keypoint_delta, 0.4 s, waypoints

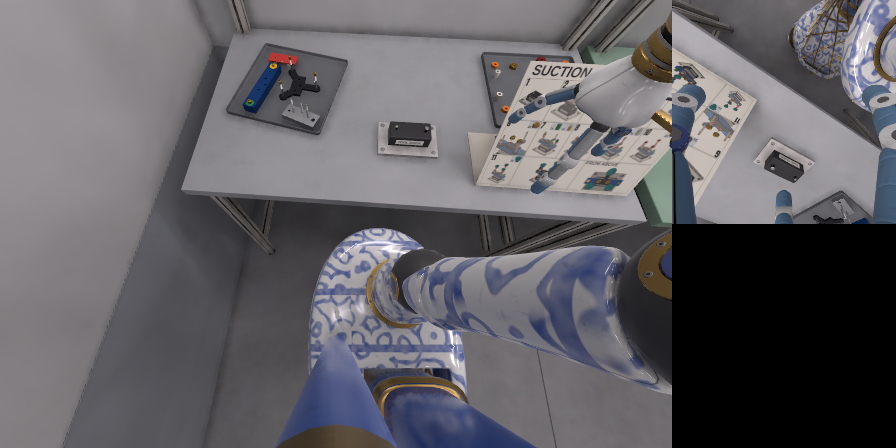R 365 347 270, 0 100 0, -100 0 0, 142, tips 0 -82 147, 71 41 147, -71 41 147. Base. Head 0 69. Camera 631, 0 93 36, 100 0 0

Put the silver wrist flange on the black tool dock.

R502500500499501500499501501 B510601486 E500499
